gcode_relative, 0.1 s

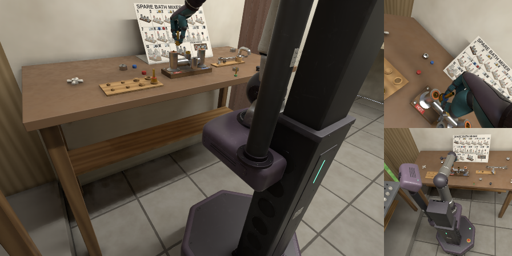R 513 35 993, 0 1 -100, 98 19 1, 6, tips 15 31 124, 16 60 125, 7 45 63, -10 43 56, -22 42 51. Base. Camera -298 524 1151, 69 -50 -53, -56 -83 5

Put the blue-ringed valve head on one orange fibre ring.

G91 G1 X1.9 Y-25.0 Z0.2 A0.1 B0.0 C-3.2 S0.0
